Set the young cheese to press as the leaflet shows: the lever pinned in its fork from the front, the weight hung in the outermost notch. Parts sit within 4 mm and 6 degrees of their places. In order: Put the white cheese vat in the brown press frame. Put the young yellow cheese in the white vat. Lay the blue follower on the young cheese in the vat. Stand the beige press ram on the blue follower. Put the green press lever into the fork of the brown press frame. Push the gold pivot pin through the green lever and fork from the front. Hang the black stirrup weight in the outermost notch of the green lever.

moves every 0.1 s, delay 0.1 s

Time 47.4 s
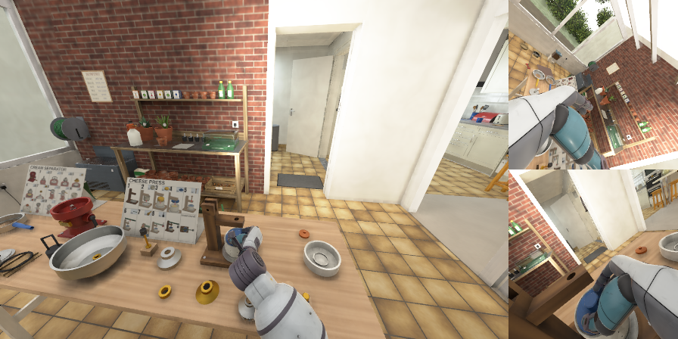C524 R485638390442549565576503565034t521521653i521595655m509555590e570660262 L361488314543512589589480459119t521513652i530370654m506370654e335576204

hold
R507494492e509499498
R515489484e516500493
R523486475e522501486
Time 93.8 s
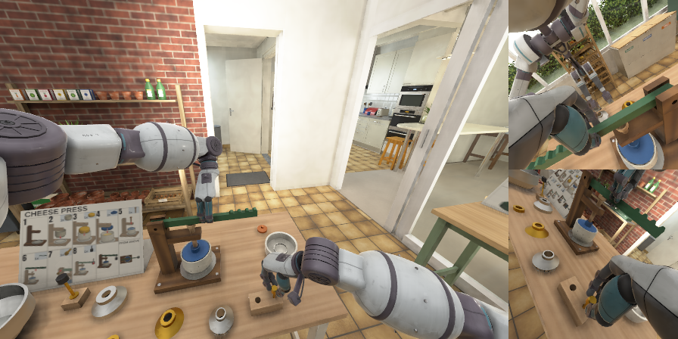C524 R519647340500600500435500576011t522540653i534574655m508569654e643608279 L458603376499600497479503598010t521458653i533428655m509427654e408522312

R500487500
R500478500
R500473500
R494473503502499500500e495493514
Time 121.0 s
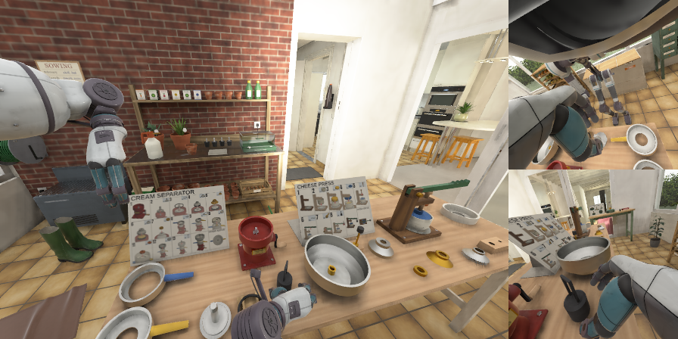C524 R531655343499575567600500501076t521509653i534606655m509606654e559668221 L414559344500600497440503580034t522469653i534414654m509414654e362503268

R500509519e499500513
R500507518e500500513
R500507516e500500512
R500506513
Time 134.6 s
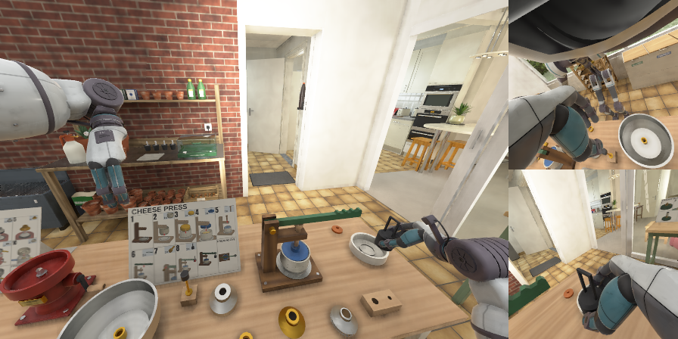C524 R622617363459574553579500561048t521523653i533591655m509591655e624646225 L414559344500600497440503580034t522469653i534414654m509414654e361503268

R505497543500501500500
R501497548
R489496540
R476496524501501499500
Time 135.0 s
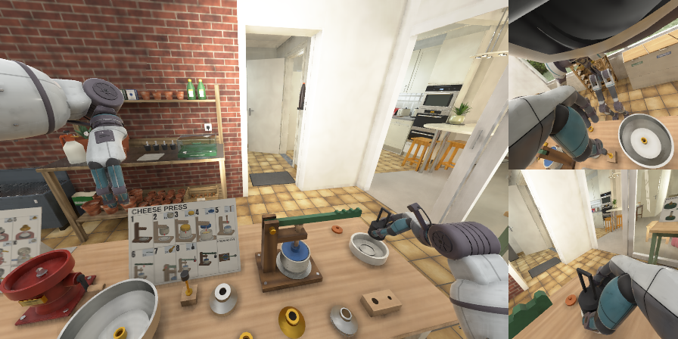C524 R623617380459574553580501561048t521523653i533591655m509591655e626644241 L414559344500600497440503580034t522469653i534414654m509414654e361503268

R470496508
R473495498
R484496496
hold
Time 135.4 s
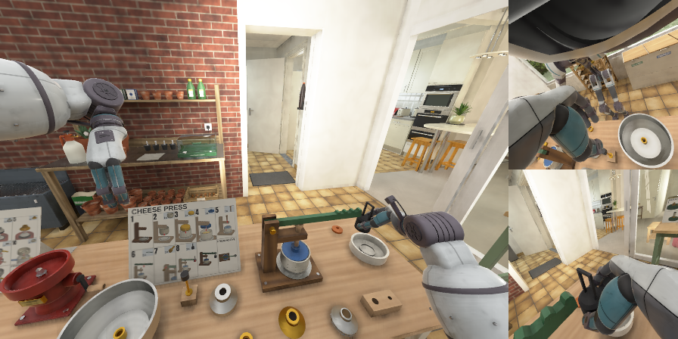C524 R612617384461574554580499560048t521523653i533591655m509591655e622646245 L414559344500600497440503580034t522469653i534414654m509414654e362503268

hold
hold
hold
R495495497499501500500
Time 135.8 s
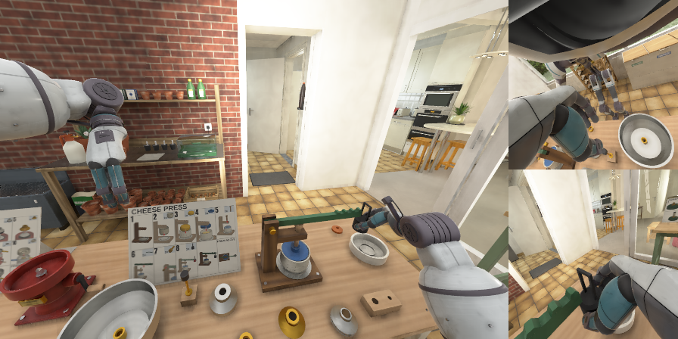C524 R612617384460574554580499560048t521523653i533591655m509591655e622646245 L414559344500600497440503580034t522469653i534414654m509414654e361503268

R490495496498501500500
R487495496498501500500
R487497497
R486497497
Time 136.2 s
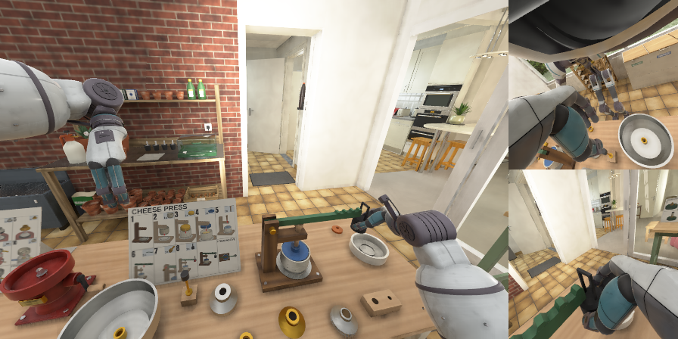C524 R608617383461576553581501559048t521523653i533591655m509591655e621646247 L414559344500600497440503580034t522469653i534414654m509414654e361503268

R486497496
R486497496e498501501
R487498496e498501500
R490501497e498502499
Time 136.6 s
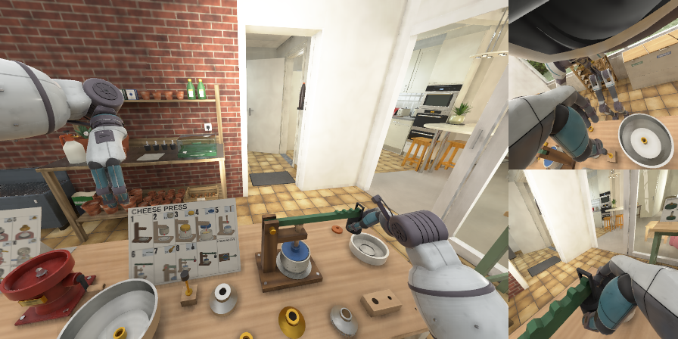C524 R603617382461576553581501559048t521523653i533591655m509591655e619647247 L414559344500600497440503580034t522469653i534414654m509414654e361503268

R494504498
R497506499
R499505500
hold
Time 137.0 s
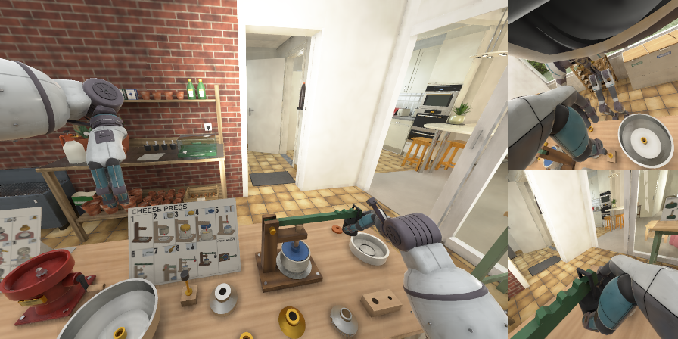C524 R600619382461576552581501559048t521523653i533591655m509591655e618648245 L414559344500600497440503580034t522469653i534414654m509414654e361503268

R500499499
hold
hold
R500499498
R500501498
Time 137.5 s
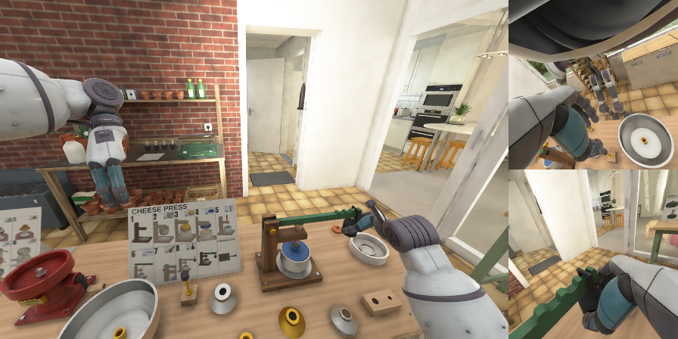C524 R600620382461576552581501559048t521523653i533591655m509591655e618648245 L414559344500600497440503580034t522469653i534414654m509414654e361503268

R500503498
R500502499
R500500499
Rt503531493m500485495
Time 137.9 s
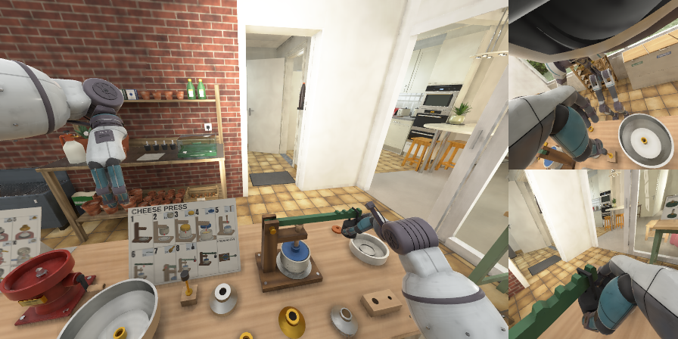C524 R600622382461576553581501559048t522523653i533591655m509591655e617649244 L414559344500600497440503580034t522469653i534414654m509414654e361503268

hold
hold
R500497499
hold
hold
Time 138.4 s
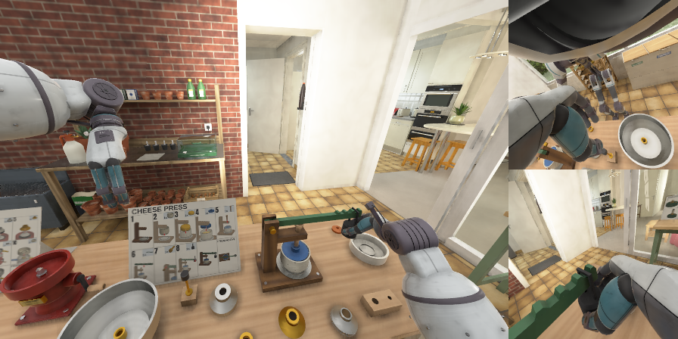C524 R600622382461576552581501559048t522523653i533591655m509591655e617649244 L414559344500600497440503580034t522469653i534414654m509414654e361503268

hold
R500497499
hold
hold
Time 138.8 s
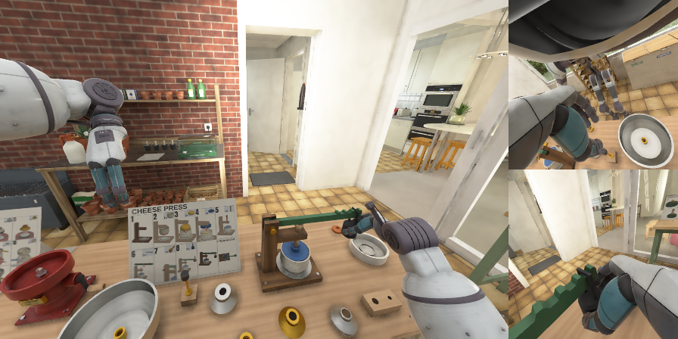C524 R600622382461576552581501559048t521523653i533591655m509591655e617649244 L414559344500600497440503580034t522469653i534414654m509414654e361503268

hold
hold
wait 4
R500499499t502519497i499491499m500490497
Rt500503500i500498500m500498500
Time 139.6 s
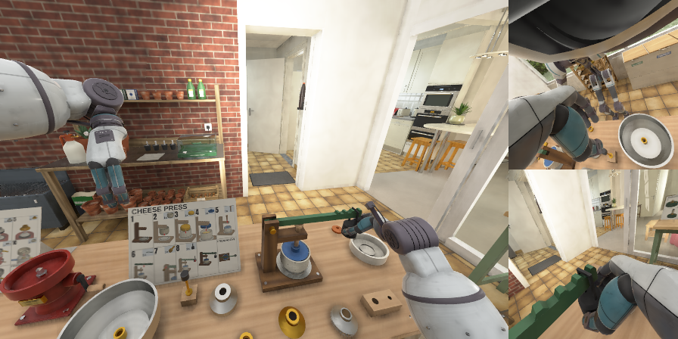C524 R600622382461576552581501559048t521522653i533591655m509591655e617649244 L414559344500600497440503580034t522469653i534414654m509414654e361503268

Rt500499500i500501500m500501500
hold
Ri500501500m500501500
Rt501500500i500501500m500501500
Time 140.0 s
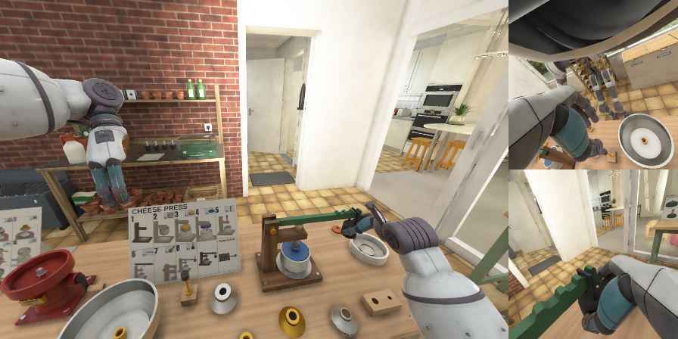C524 R600621382461576553581501559053t521520653i533593655m509593655e617649244 L414559344500600497440503580034t522469653i534414654m509414654e362503268

Rt500496500i500504500m500504500
Rt500493499i500508499m500509499
Rt500491499i500510499m500510499
Rt500494500i500508500m500508500
Rm500504500
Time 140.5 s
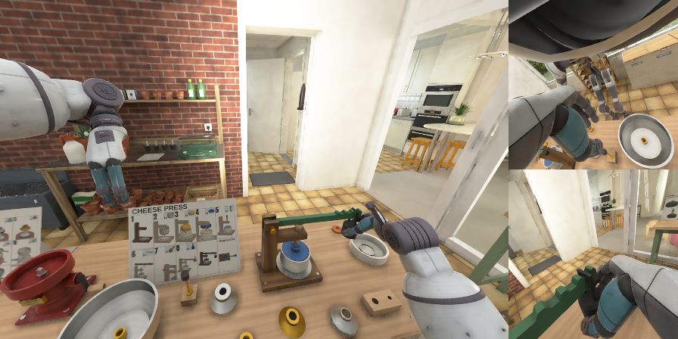C524 R600621382461576553581501559071t521512653i533603654m509603654e617649244 L414559344500600497440503580034t522469653i534414654m509414654e362503268

hold
hold
Ri500499500
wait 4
R500500501
hold
R500500501500500499500
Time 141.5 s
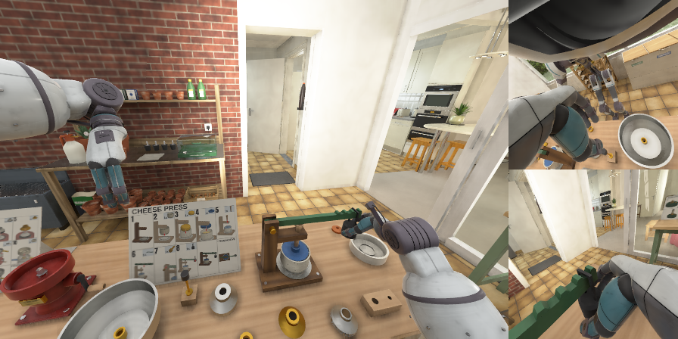C524 R600622382461576553581501559073t521511653i533604655m509604654e617649245 L414559344500600497440503580034t522469653i534414654m509414654e362503268

hold
R500500500
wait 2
R505501494
R511503486
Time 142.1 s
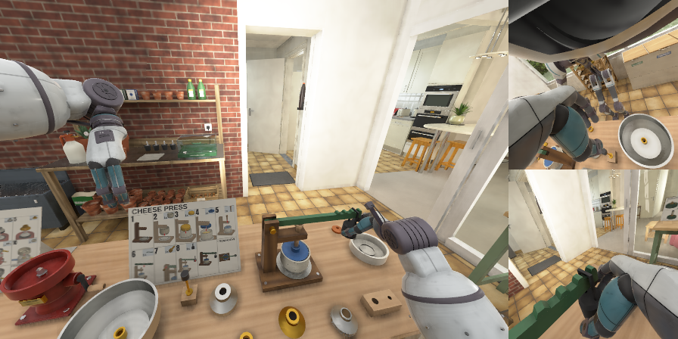C524 R600622382462576553581500559073t521511653i533604655m509604654e618649244 L414559344500600497440503580034t522469653i534414654m509414654e362503268

R516502479t500501500
R518500475
R520497472
R522494470
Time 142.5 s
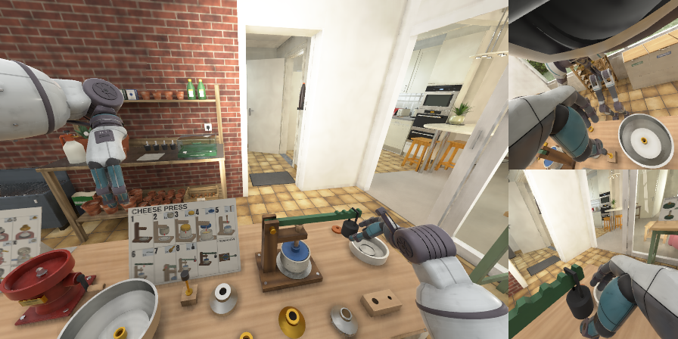C524 R607622373462576553581500559072t521512653i533604655m509604654e620649234 L414559344501600497440503580034t522469653i534414654m509414654e361503268

R523489469
R523484469e513493476
R520484474e512492481
R515488481e509494487
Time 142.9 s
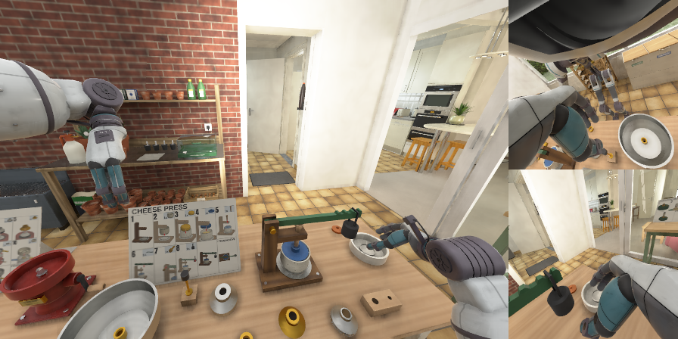C524 R616617361462576553581500559072t521512653i533604655m509604654e624647223 L414559344501600497440503580034t522469653i534414654m509414654e362503268

R508494490e504497493
hold
R500499500
hold
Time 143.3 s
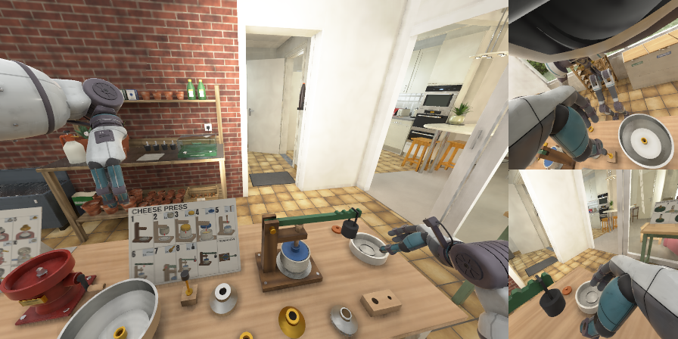C524 R619615357462576553581500559072t521512653i533604655m509604654e625646221 L414559344501600497440503580034t522469653i534414654m509414654e362503268

hold
hold
hold
hold
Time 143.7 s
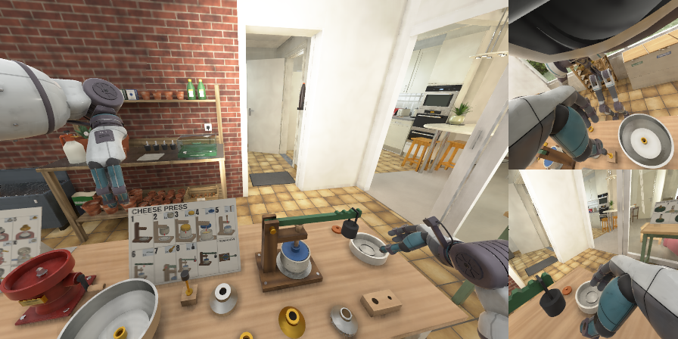C524 R619615357462576553581500559072t521512653i533604655m509604654e625646222 L414559344500600497440503580034t522469653i534414654m509414654e362503268

hold
hold
hold
hold
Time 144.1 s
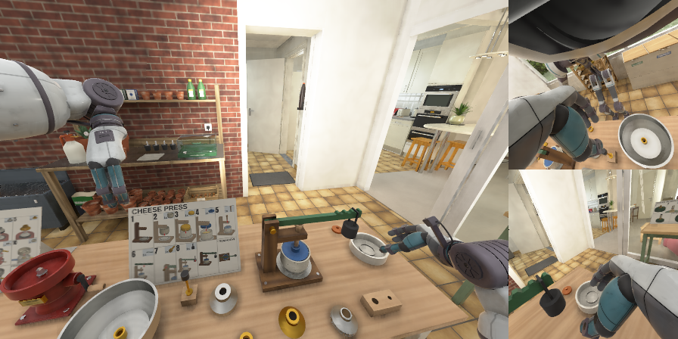C524 R619615357462576553581500559072t521512653i533604655m509604654e625646222 L414559344500600497440503580034t522469653i534414654m509414654e362503268

done
